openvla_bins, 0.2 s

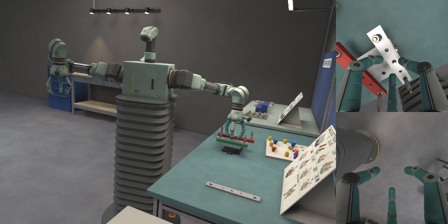R -593 -107 1347, -7 97 23, -97 -12 20, 63, tips 0 -39 147, 34 20 147, -34 20 147. L 366 136 1383, -13 98 12, -44 5 -90, 43, tips 0 25 148, 28 -15 146, -28 -15 146. Base. Camera 513, 7 -97 -23

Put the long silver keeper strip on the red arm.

128 128 128 128 128 128 112 128 128 128 128 128 128 128 128 128 125 114 110 129 128 128 121 128 139 127 135 123 128 121 123 128 128 128 128
